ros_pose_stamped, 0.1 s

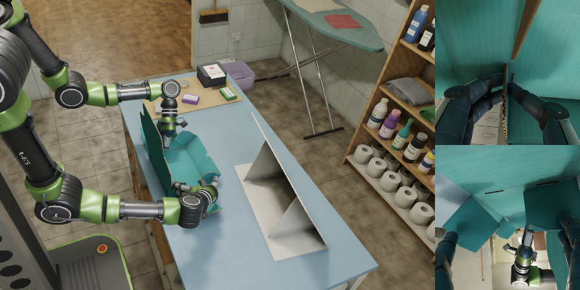R 521 -141 73, 11 85 -51, -99 13 1, 126, tips 0 -75 146, 12 74 147, -12 74 147. L 472 110 35, -32 0 -95, 0 -100 0, 0, tips 0 5 144, 12 -10 147, -12 -7 146. Base. Camera 204 -879 1025, 34 64 -69, 91 -42 6
right_pose: {position: {x: 0.5206, y: -0.1414, z: 0.0726}, orientation: {x: -0.571, y: 0.656, z: 0.328, w: 0.370}}
right_gripper: {position: 0.1261}
right_thumb: {thumb_x: 0.0000, thumb_y: -0.0747, thumb_z: 0.1458}
right_index: {index_x: 0.0115, index_y: 0.0737, index_z: 0.1468}
right_middle: {middle_x: -0.0115, middle_y: 0.0736, middle_z: 0.1466}
left_pose: {position: {x: 0.4723, y: 0.1104, z: 0.0354}, orientation: {x: -0.987, y: 0.000, z: 0.163, w: 0.000}}
left_gripper: {position: 0.0000}
left_thumb: {thumb_x: 0.0000, thumb_y: 0.0052, thumb_z: 0.1442}
left_index: {index_x: 0.0115, index_y: -0.0096, index_z: 0.1465}
left_middle: {middle_x: -0.0115, middle_y: -0.0068, middle_z: 0.1458}
base: {forward: 0.0000, left: 0.0000, turn_left: 0.000}

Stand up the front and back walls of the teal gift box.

right_pose: {position: {x: 0.5210, y: -0.1394, z: 0.0610}, orientation: {x: -0.576, y: 0.649, z: 0.319, w: 0.381}}
right_index: {index_x: 0.0115, index_y: 0.0735, index_z: 0.1469}
right_middle: {middle_x: -0.0115, middle_y: 0.0740, middle_z: 0.1460}
left_pose: {position: {x: 0.4719, y: 0.1095, z: 0.0317}, orientation: {x: -0.987, y: 0.001, z: 0.159, w: -0.002}}
left_thumb: {thumb_x: 0.0000, thumb_y: -0.0208, thumb_z: 0.1282}
left_index: {index_x: 0.0115, index_y: 0.0154, index_z: 0.1315}
left_middle: {middle_x: -0.0115, middle_y: 0.0199, middle_z: 0.1318}
base: {forward: -0.0001, left: 0.0000, turn_left: 0.000}
